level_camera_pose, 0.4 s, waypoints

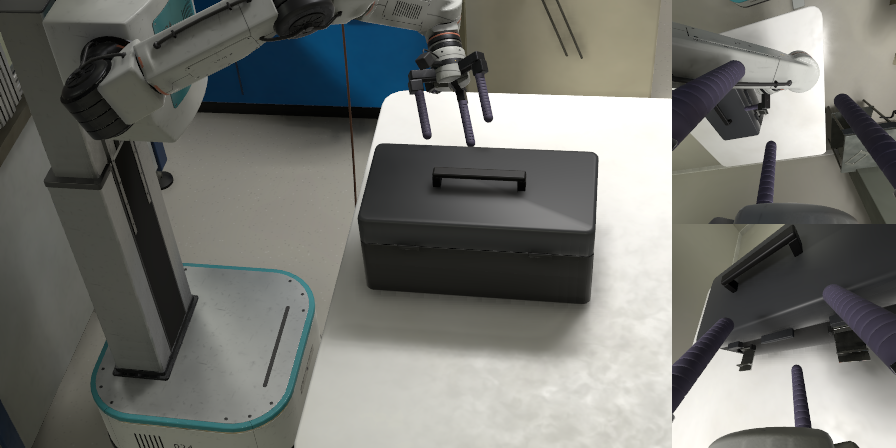R 84 1323 1586, 10 48 -87, -96 -18 -21, 116. L 43 1024 1765, 0 100 0, 19 0 98, 116. Camera 1506, -8 69 72, 99 11 0
R521831647510548413404482479116 L511756691500600500519500598116

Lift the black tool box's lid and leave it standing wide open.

R528830640529535411412473460116
